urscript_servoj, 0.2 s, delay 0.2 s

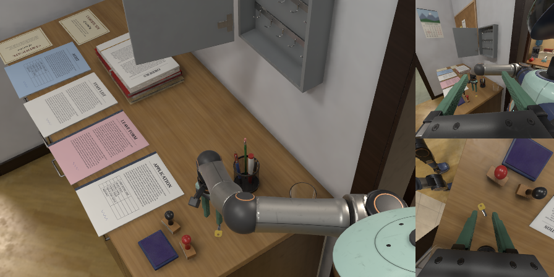R joints 98 -16 121 84 79 67 -129, 465 -370 884, -1 8 -100, 91 -42 -5, 34. L joints 56 28 14 133 -67 86 14, 270 111 1347, 12 -99 -7, -99 -13 5, 80. Torso joints 383. Camera 221 444 2206, 18 -63 -75, -97 -22 -6
servoj([1.7165, -0.2713, 2.1203, 1.4720, 1.3839, 1.1618, -2.2570]) # right
rq_move(145) # right
servoj([0.9824, 0.4873, 0.2429, 2.3233, -1.1631, 1.4970, 0.2510]) # left
rq_move(0) # left
set_torso([0.383])

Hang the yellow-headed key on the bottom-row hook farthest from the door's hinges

servoj([1.6710, -0.2793, 2.1597, 1.4858, 1.4283, 1.0724, -2.5677]) # right
